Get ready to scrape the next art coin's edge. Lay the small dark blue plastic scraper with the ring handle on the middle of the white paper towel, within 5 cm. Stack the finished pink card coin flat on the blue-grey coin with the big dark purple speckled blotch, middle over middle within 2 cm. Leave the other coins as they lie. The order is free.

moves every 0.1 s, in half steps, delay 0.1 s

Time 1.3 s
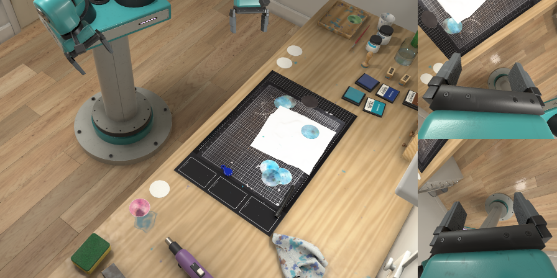C553 R425726490544590492425532442094 L542727533505586450402496483094

hold
R506500495504508498500
R514502488509522494500
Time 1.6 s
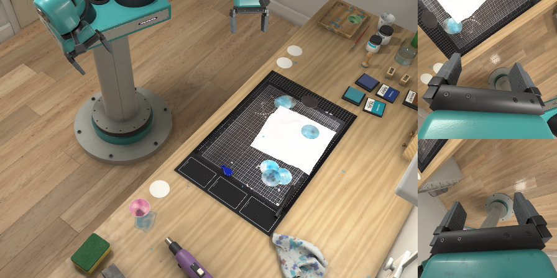C553 R426726489544589492423534446094 L542727533505586450402496483094

R517502483514530491500
R519502481515534489500
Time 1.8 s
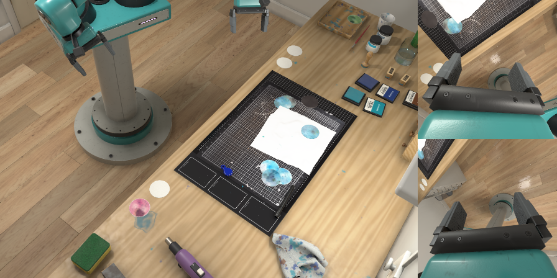C553 R428726487546588492419538455094 L542727533505586450402496483094

R519502481514534491500
R520502480514532491500
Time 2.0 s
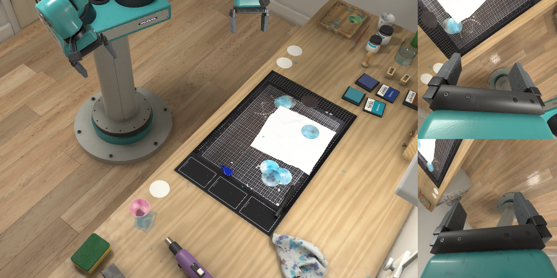C553 R430727485549587490415544471094 L542727533505586450402496483094

R519502481514532491500
R519502481515532489500
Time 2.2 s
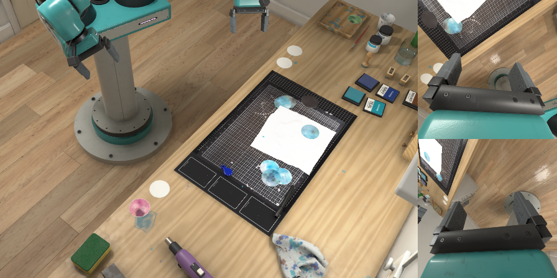C553 R432727483550586489414548484094 L542727533505586450402496483094

R519502481515532489500
R517504480515530489500
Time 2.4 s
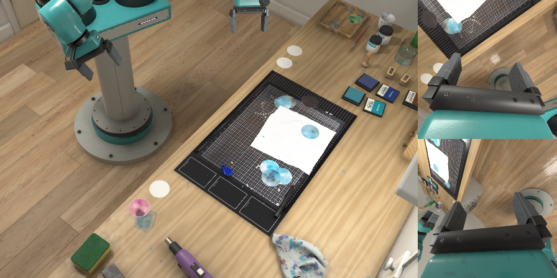C553 R434727481552584488415553498094 L542727533505586450402496483094

R517502480515530489500
R517502480515532489500
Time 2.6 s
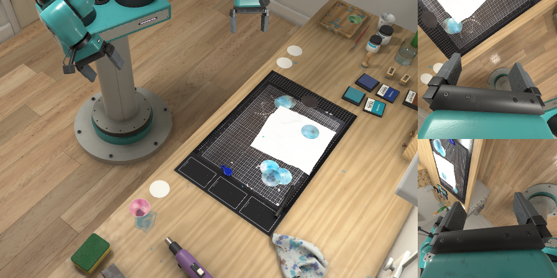C553 R436727479554583487417555507094 L542727533505586450402496483094

R517502480515532489500
R517502480515530489500
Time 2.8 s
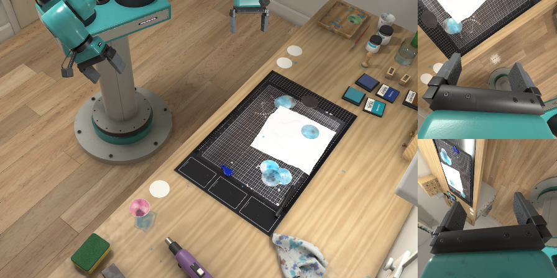C553 R438728476556581485422558524094 L542727533505586450402496483094

R518504479515530489500
R517504480517532490500
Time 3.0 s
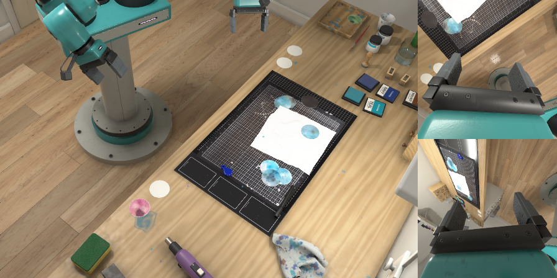C553 R440728474557580483428559537094 L542727533505586450402496483094

R515504479517530490500
R515502479517530487500
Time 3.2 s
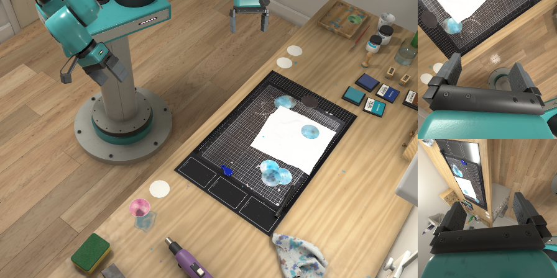C553 R442729472558579482436559549094 L542727533505586450402496483094

R515504479517530487500
R515504479517530487500
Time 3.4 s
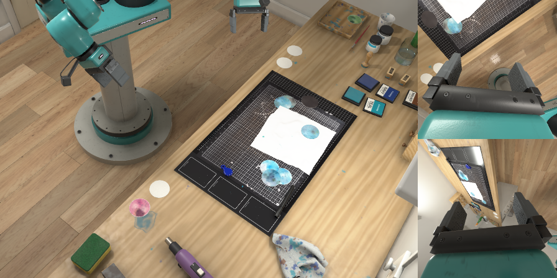C553 R443729470560578480442559557094 L542727533505586450402496483094

R515504479517530487500
R514504478517530487500
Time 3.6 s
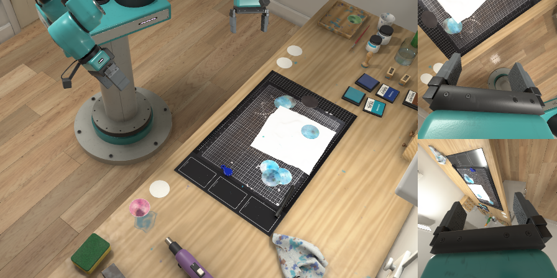C553 R445729467561576478455557569094 L542727533505586450402496483094

R513506479518530489500
R513504479518530489500
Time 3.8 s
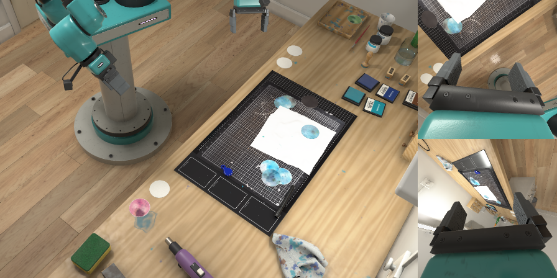C553 R446730465562575476463554576094 L542727533505586450402496483094

R515504479517530487500
R513506479518528486500
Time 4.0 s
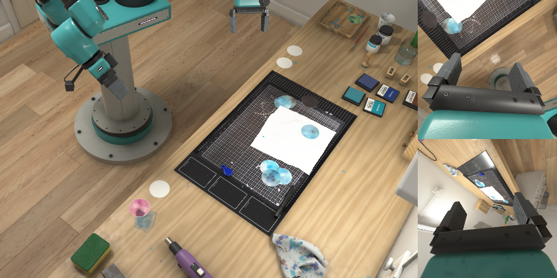C553 R448731462562574474478549584094 L542727533505586450402496483094

R513506479518528486500
R514504478518530486500
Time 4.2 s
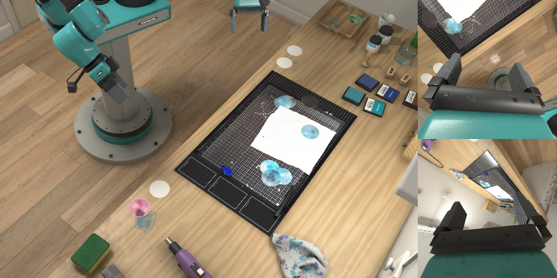C553 R449731461563572472487545588094 L542727533505586450402496483094

R513506479518530486500
R511506478518528486500
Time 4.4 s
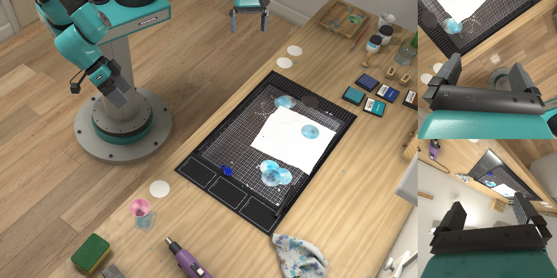C553 R450732458564571470499539592094 L542727533505586450402496483094

R511504478518528486500
R511506478518528486500
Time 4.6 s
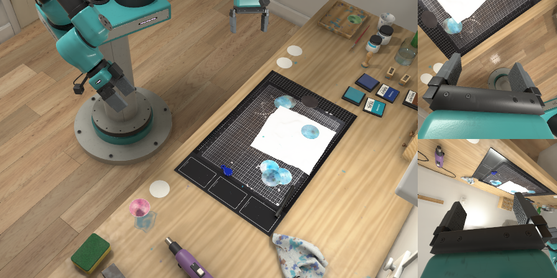C553 R452732456564570468511533594094 L542727533505586450402496483094

R511506478518528486500
R510506480518528486500
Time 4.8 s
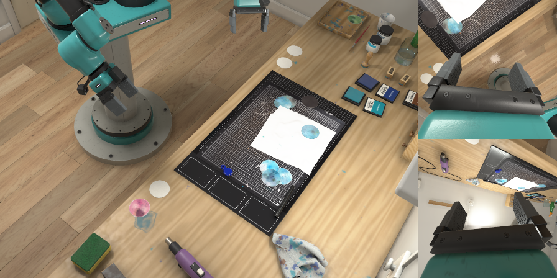C553 R453733453564568465526523594094 L542727533505586450402496483094

R510506480518528486500
R511508478519528484500
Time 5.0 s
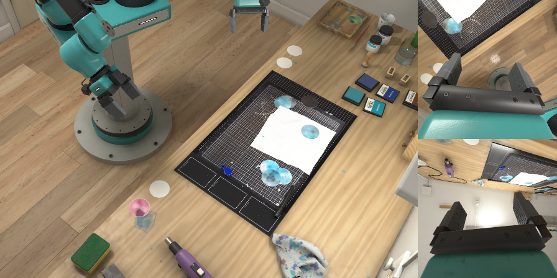C553 R454734451564567463537515592094 L542727533505586450402496483094

R511508478519528484500
R508506479518528486500
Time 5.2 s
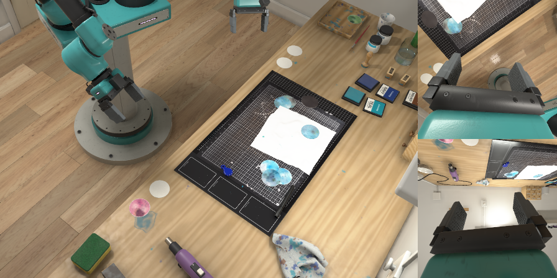C553 R455735448564566461548506588094 L542727533505586450402496483094

R510506480519528484500
R510508480517528483500
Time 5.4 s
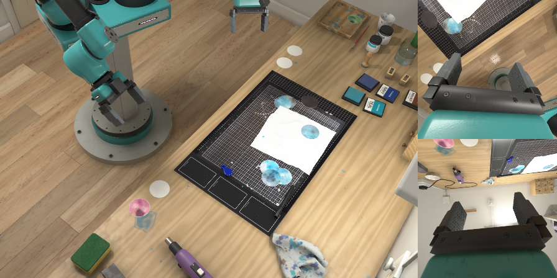C553 R456736446564565459557497582094 L542727533505586450402496483094

R508508479517528483500
R507508480517526483500
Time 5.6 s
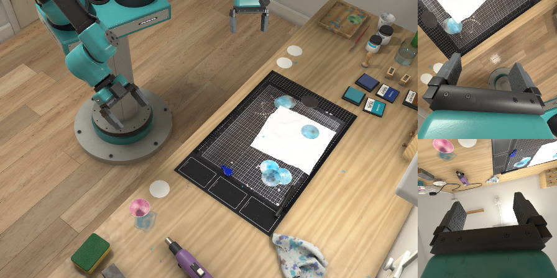C553 R457736444563564457563490577094 L542727533505586450402496483094

R507510480517526483500
R508508479517526483500
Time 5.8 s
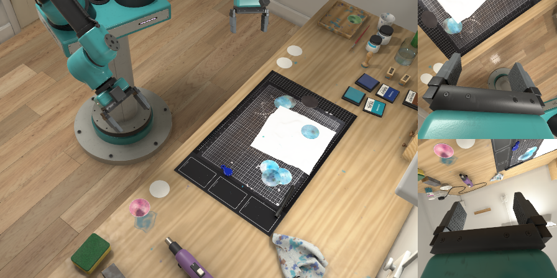C553 R458737442563563454571478567094 L542727533505586450402496483094

R507508480517528483500
R507508480517528483500
